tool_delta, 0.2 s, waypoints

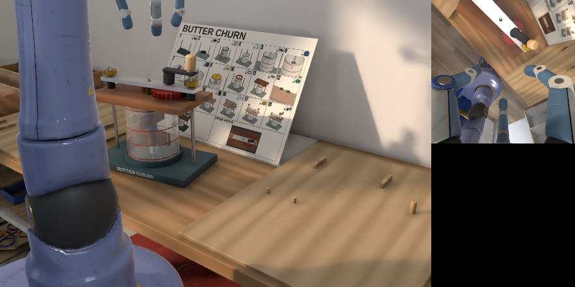R -115 137 883, 0 100 1, 95 0 -30, 83, tips 0 -50 147, 43 25 146, -43 25 147. Base. Camera 475, -1 39 92, 100 1 0

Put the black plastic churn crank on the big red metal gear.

R478505489500499500507t500498500i502501500m498501500 B500500500
